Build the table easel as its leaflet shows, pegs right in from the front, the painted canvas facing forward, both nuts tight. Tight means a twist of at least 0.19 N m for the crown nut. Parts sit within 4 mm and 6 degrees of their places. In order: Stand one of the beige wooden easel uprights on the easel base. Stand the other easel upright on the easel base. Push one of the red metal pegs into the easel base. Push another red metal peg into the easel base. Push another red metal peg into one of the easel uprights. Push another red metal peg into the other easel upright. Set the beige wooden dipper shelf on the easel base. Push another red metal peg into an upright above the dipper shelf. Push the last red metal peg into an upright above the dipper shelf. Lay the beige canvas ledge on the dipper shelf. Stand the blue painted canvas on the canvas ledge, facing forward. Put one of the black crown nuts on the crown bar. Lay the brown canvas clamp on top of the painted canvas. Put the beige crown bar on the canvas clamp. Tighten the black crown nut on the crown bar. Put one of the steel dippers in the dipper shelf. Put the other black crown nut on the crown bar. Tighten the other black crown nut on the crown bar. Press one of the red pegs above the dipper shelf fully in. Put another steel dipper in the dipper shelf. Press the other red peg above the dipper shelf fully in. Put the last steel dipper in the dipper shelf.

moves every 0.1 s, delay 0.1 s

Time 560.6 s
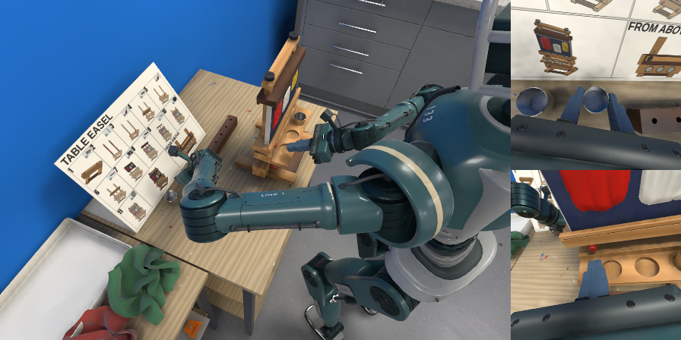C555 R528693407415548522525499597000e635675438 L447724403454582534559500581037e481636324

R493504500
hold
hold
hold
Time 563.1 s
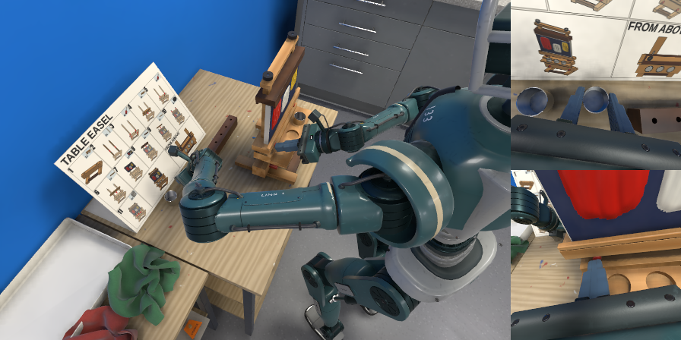C555 R520694409414547522525500597000e630675437 L447724403454582534559500581037e481636324

R500500500 L501495499
R501500499 L502490499
L504487498
R504500498 L510484495500501500500
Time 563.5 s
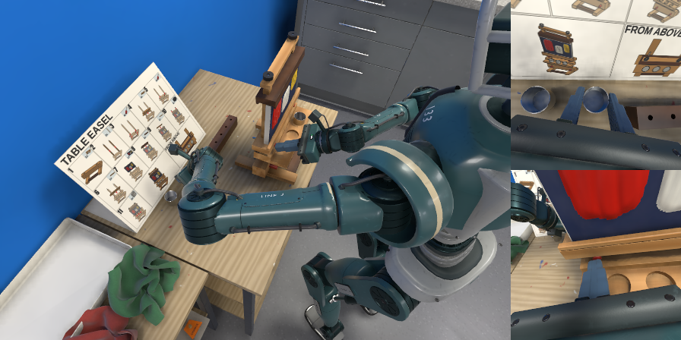C555 R520694408414546522525500597000e630675437 L448721403454582534559500581037e481635322

R507499497500500500514 L516484492499503499500
R512498495500500499507 L525485485498506499500e500488479
R516496495500499499520 L532487479498508498500e501487473
R521493500500497499500 L536489476498510498500
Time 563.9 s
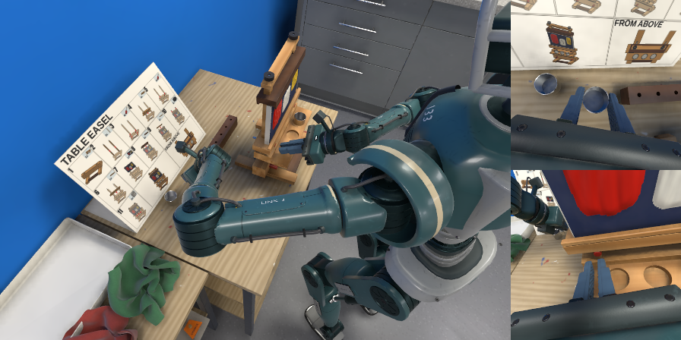C555 R525692407414547522524500597007e634676437 L459714397458583536565500576037e481630312

R524491507500495498528e520487520 L538490476498511498500
R526488516500491496500 L539489477498511497500
R529487522500489494520 L540489477497510497500
R530486526500488494500 L540489479496509497500
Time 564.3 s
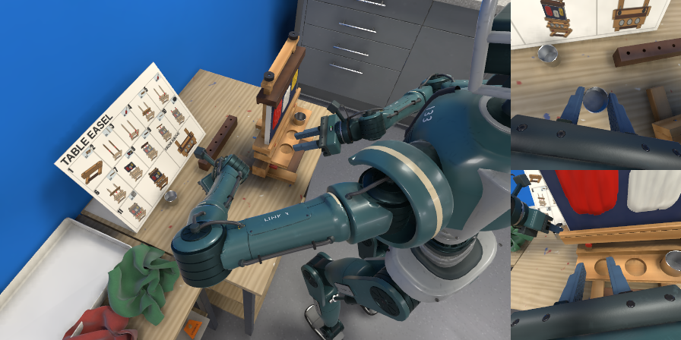C555 R535689411415551513515499599038e641670445 L473710388466585539575500566037e483628302

R529486529500487494509 L541489483495508496500
R526489531500488494500 L542488490493506495500
R523492532500489494508e533453518 L543487498491503494500
R521495534500489495500e529453513 L543486504490501493500
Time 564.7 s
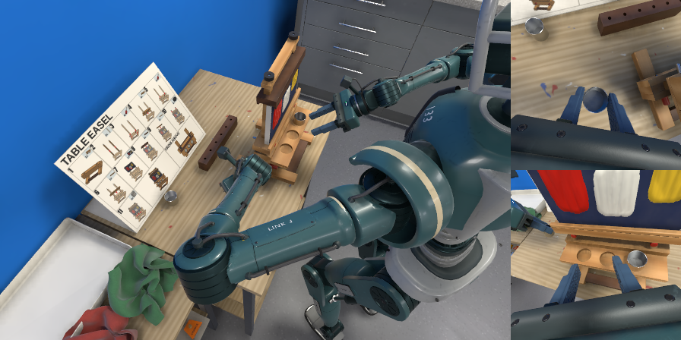C555 R547683424419558498497498600056e658653457 L492704382475590535582500558037e485626296

R519497535500490495507e525455509 L544485507489501492500
R519498535500490495500 L545485508489500492500
R519497536500490495503 L546485509489500492500e492494548
R518497535500491495500 L546485509489500492500
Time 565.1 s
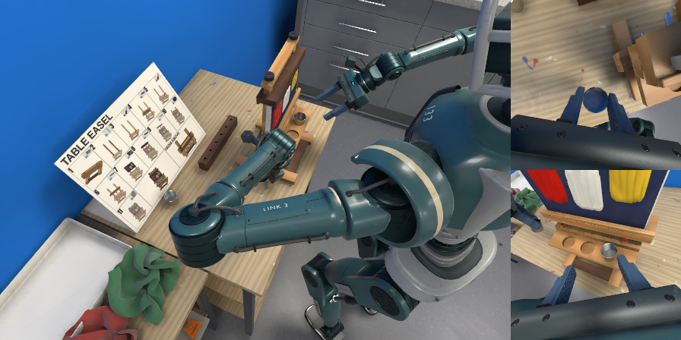C555 R557682441425565485479498598070e670630461 L513697385487597518582500557037e480625315

R516497530500492496500 L545485509489500493500
R512497521500493497500 L541486510491500494500
R508499513500495498500 L534489511494499495500
R503500506 L522493514499498499500
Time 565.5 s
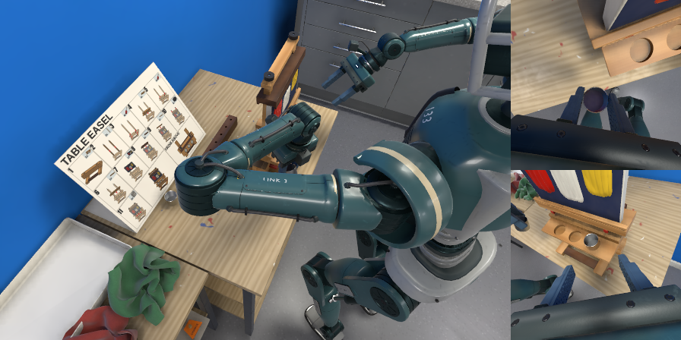C555 R562680451429568479471499596070e674628460 L529692389495600506582501557037e480623331

R501500502 L510498516503497503500
L502500518507496505500
L498501519509495506500
L497501520510495507500
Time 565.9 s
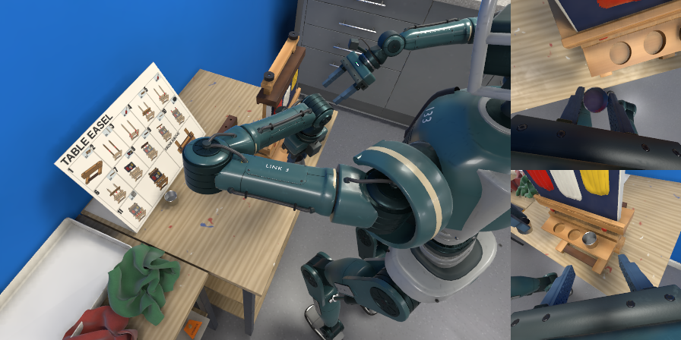C555 R562680452430568478470499595070e674628460 L533691397489599513578501562037e482623343

L497501520510495507500
L497501520509495507500
L497500520509496508500e507500518
L497500520510496508500e507499518
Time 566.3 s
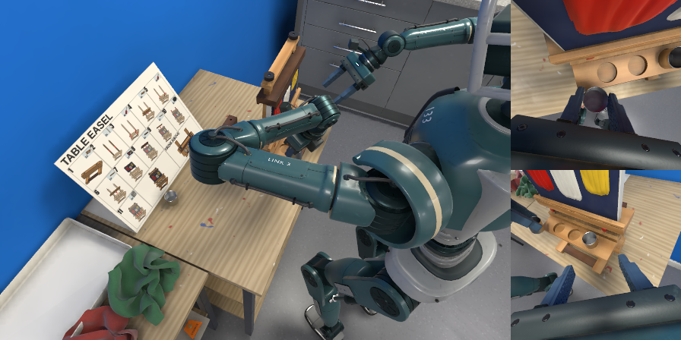C555 R562680452430568478470499595070e674628460 L532691404478595523574500567037e484625348

L497501519510495507500e507503516
L498501518509495507500
L499499517508496506500
L499501512506497505500
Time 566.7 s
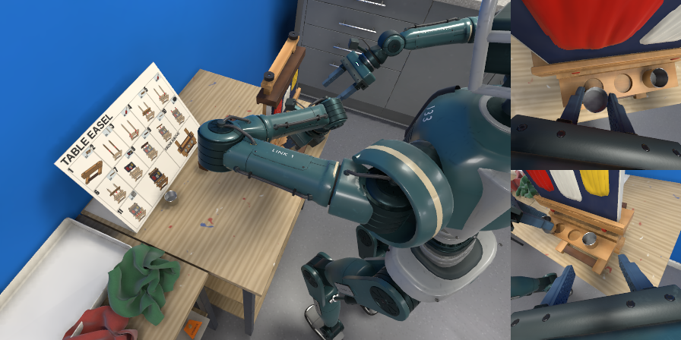C555 R562680452430568478470499595070e674628460 L531691413466588534569498572037e487626355

L499500507504498503500
L500500503
L500500501
hold
hold
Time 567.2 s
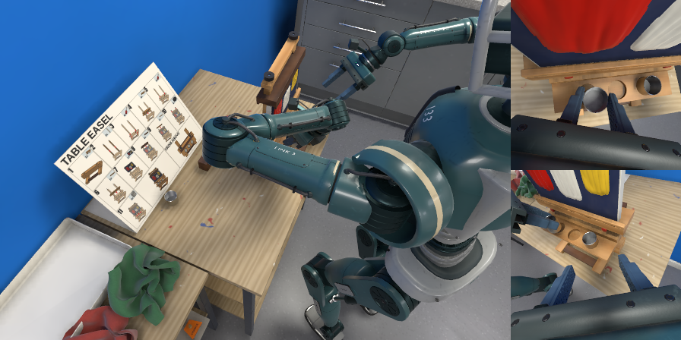C555 R562680452430568478470499595070e674628460 L531691416462585538567497574037e488627358

L500500503500500501500
L501500507500499502500
L502501512500499503500
R500500500 L502502516501499504500
L503502518501498504500
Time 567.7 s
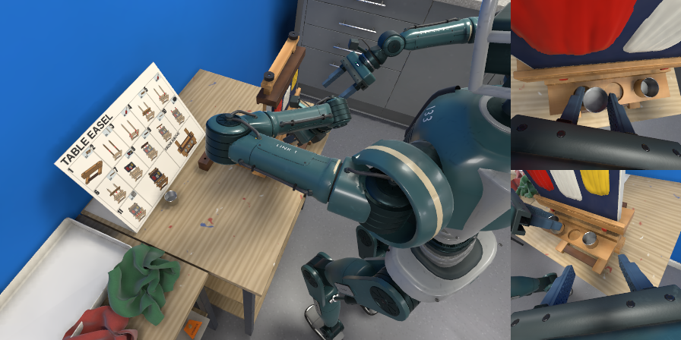C555 R562680452430568478470499595070e674628460 L531692418460584537567499574037e490627362

L504502518501498503500
L503502516501499502500
L502502512501500502500e507499510
L501502508
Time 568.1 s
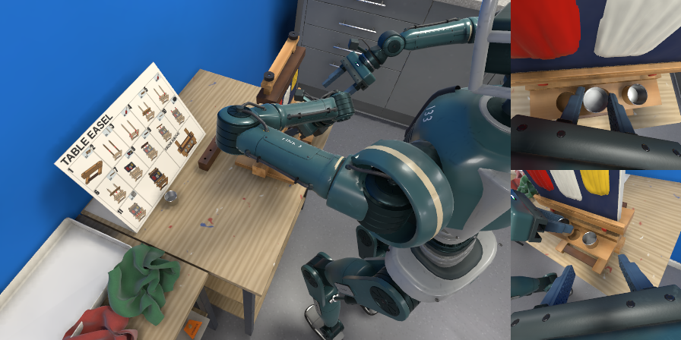C555 R562680452430568478470499595070e674628460 L532693427454581537565501576037e496629369

L501502506
L501502504
hold
L500501501
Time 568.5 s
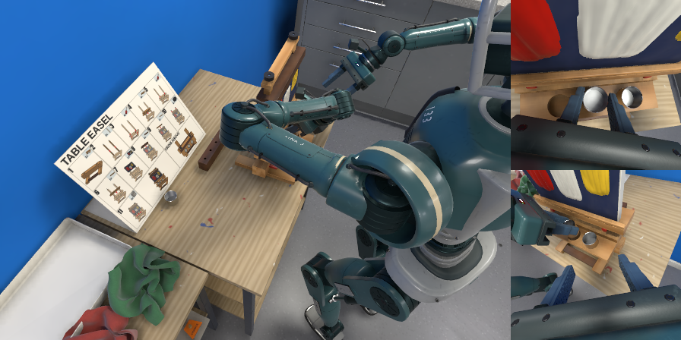C555 R562680452430568478470499595070e674628460 L533694429454580538565502576037e496629371

hold
L500500500
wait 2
L501501500
hold
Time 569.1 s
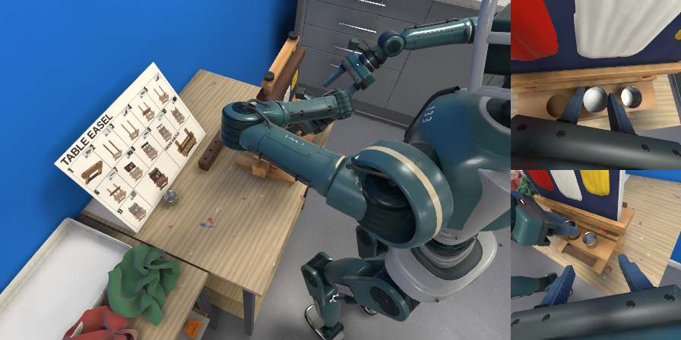C555 R562680452430568478470499595070e674628460 L533694429454580538565501576037e497629371

L501502499
L501502499
hold
L500501500
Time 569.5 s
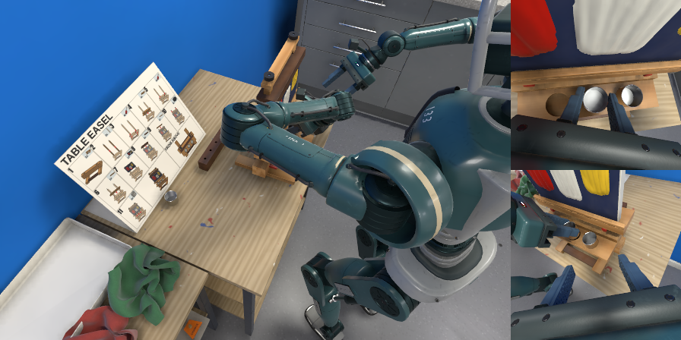C555 R562680452430568478470499595070e674628460 L533695429454580538565502576037e497630371

hold
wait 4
L500501501
hold
L501502500
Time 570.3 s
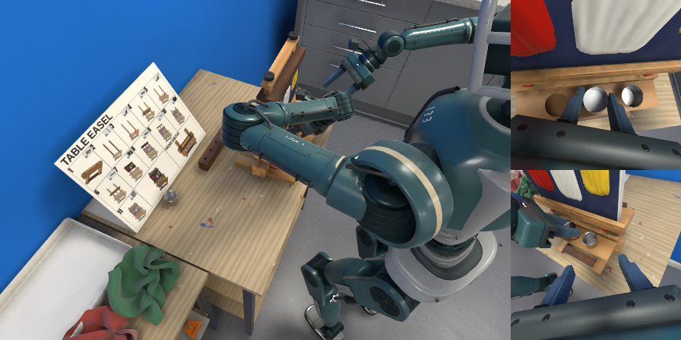C555 R562680452430568478470499595070e674628460 L533695429454580538565502576037e497630371

L501502500
L500502500
L499502500
L499503500
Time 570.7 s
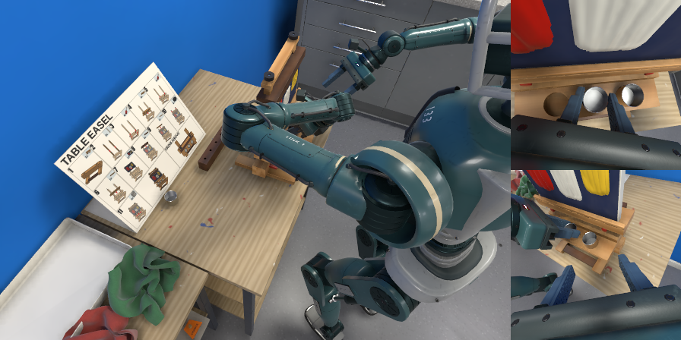C555 R562680452430568478470499595070e674628460 L533696429454580538565502576037e497630371

hold
L500502500
L500502500
L500502500
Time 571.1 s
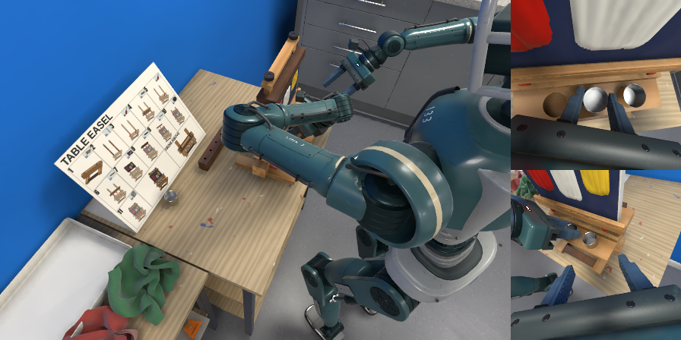C555 R562680452430568478470499595070e674628460 L533697429454580538565502576037e497631371

L500501501
L500501501
L500502500
hold
L500500500
hold
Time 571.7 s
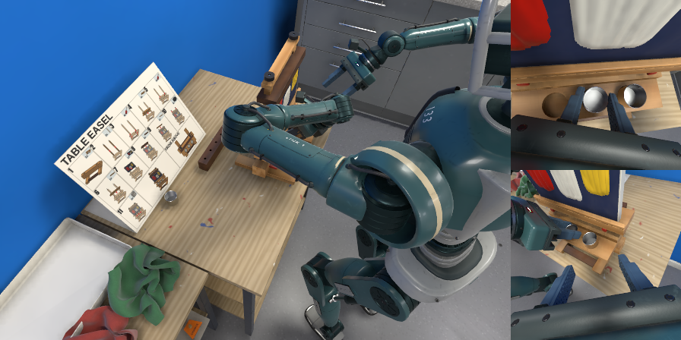C555 R562680452430568478470499595070e674628460 L533697429454580538565502576037e497631371

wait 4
L500500500500500500515
L500500500500500500507
hold
hold
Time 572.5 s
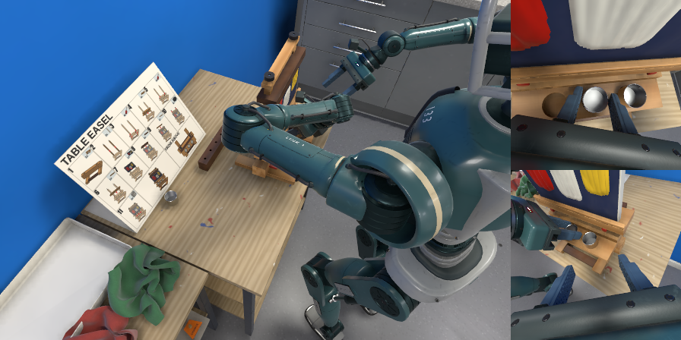C555 R562680452430568478470499595070e674628460 L533697429454580538565502576045e497631371

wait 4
L501499500500500500504
L502498499
L503495498
L504490496500500500497
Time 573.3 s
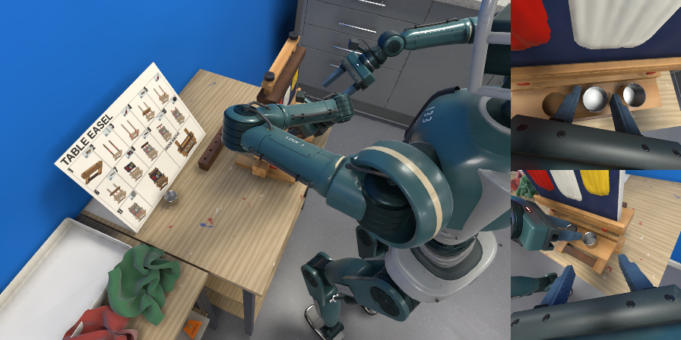C555 R562680452430568478470499595070e674628460 L534697429454580538565502576048e497631371

L505487493499500499500
L505488488498501498500
L503492482497503497500
L499496474494505495500
